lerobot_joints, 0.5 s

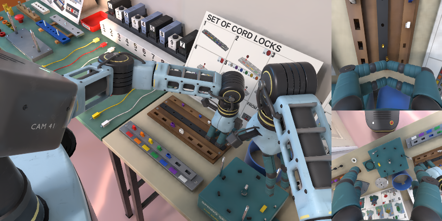R joints 89 1 -73 73 -96 106 161, 471 56 249, 0 0 -100, 0 100 0, 112, tips 19 -66 131, 19 66 131, -19 66 131, -19 -66 131. L joints 62 44 -71 79 -109 84 54, 540 268 36, 1 0 -100, 93 37 1, 0, tips 19 6 108, 19 -6 108, -19 -5 108, -19 6 108. Torso joints 679. Base. Camera 158 -196 791, 26 63 -73, 92 -40 -2
{"right_j1.pos": 89.1, "right_j2.pos": 0.8, "right_j3.pos": -73.1, "right_j4.pos": 72.5, "right_j5.pos": -96.2, "right_j6.pos": 105.8, "right_j7.pos": 160.7, "right_grip.pos": 100, "right_thumb_x.pos": 18.6, "right_thumb_y.pos": -65.8, "right_thumb_z.pos": 131.2, "right_index_x.pos": 18.6, "right_index_y.pos": 65.7, "right_index_z.pos": 131.2, "right_middle_x.pos": -18.6, "right_middle_y.pos": 65.7, "right_middle_z.pos": 131.2, "right_ring_x.pos": -18.6, "right_ring_y.pos": -65.7, "right_ring_z.pos": 131.2, "left_j1.pos": 62.1, "left_j2.pos": 43.9, "left_j3.pos": -71.3, "left_j4.pos": 78.7, "left_j5.pos": -109.4, "left_j6.pos": 84.0, "left_j7.pos": 54.3, "left_grip.pos": 0, "left_thumb_x.pos": 18.6, "left_thumb_y.pos": 6.3, "left_thumb_z.pos": 108.0, "left_index_x.pos": 18.6, "left_index_y.pos": -5.8, "left_index_z.pos": 108.1, "left_middle_x.pos": -18.6, "left_middle_y.pos": -5.3, "left_middle_z.pos": 107.6, "left_ring_x.pos": -18.6, "left_ring_y.pos": 6.3, "left_ring_z.pos": 107.8, "t1.pos": 679.0, "forward.pos": 0.0, "left.pos": 0.0, "turn_left.pos": 0.0}

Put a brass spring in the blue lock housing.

{"right_j1.pos": 89.1, "right_j2.pos": 0.8, "right_j3.pos": -73.1, "right_j4.pos": 72.5, "right_j5.pos": -96.2, "right_j6.pos": 105.8, "right_j7.pos": 160.7, "right_grip.pos": 100, "right_thumb_x.pos": 18.6, "right_thumb_y.pos": -65.8, "right_thumb_z.pos": 131.2, "right_index_x.pos": 18.6, "right_index_y.pos": 65.7, "right_index_z.pos": 131.2, "right_middle_x.pos": -18.6, "right_middle_y.pos": 65.7, "right_middle_z.pos": 131.2, "right_ring_x.pos": -18.6, "right_ring_y.pos": -65.7, "right_ring_z.pos": 131.2, "left_j1.pos": 49.9, "left_j2.pos": 59.0, "left_j3.pos": -65.1, "left_j4.pos": 102.1, "left_j5.pos": -101.2, "left_j6.pos": 66.7, "left_j7.pos": 59.3, "left_grip.pos": 0, "left_thumb_x.pos": 18.6, "left_thumb_y.pos": 2.3, "left_thumb_z.pos": 106.0, "left_index_x.pos": 18.6, "left_index_y.pos": -1.4, "left_index_z.pos": 104.9, "left_middle_x.pos": -18.6, "left_middle_y.pos": -1.2, "left_middle_z.pos": 104.7, "left_ring_x.pos": -18.6, "left_ring_y.pos": 1.9, "left_ring_z.pos": 104.9, "t1.pos": 679.0, "forward.pos": -0.1, "left.pos": 0.0, "turn_left.pos": 0.0}
